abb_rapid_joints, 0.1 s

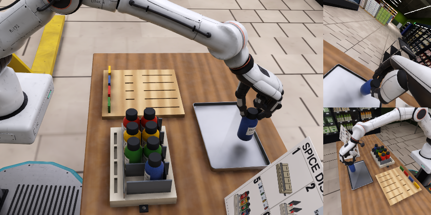R joints 8 43 64 0 43 -29, 860 -65 979, 0 0 -100, 100 5 0, 26, tips 22 43 176, 33 91 177, 8 90 177, -14 59 80, -31 59 72. Torso joints 505. Base. Camera 534 -839 1644, 5 76 -65, 100 -1 6
MoveAbsJ [8.1,43.0,64.3,0.3,42.7,-29.1], vmax, fine, tool0;
g_MoveTo 25.8;
Set_thumb [21.5,43.2,175.9];
Set_index [33.4,90.9,177.4];
Set_middle [8.3,89.7,177.3];
Set_ring [-14.4,59.0,80.1];
Set_little [-30.9,59.2,72.3];
Set_torso [505.0];
Set_base [0.0,0.0,0.0];

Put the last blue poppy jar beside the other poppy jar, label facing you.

MoveAbsJ [7.0,41.4,63.4,-6.8,44.7,-19.1], vmax, fine, tool0;
g_MoveTo 11.0;
Set_thumb [22.5,65.7,169.4];
Set_index [31.8,79.9,174.4];
Set_middle [8.3,79.2,173.3];
Set_ring [-14.9,60.8,79.0];
Set_little [-30.3,59.2,72.0];
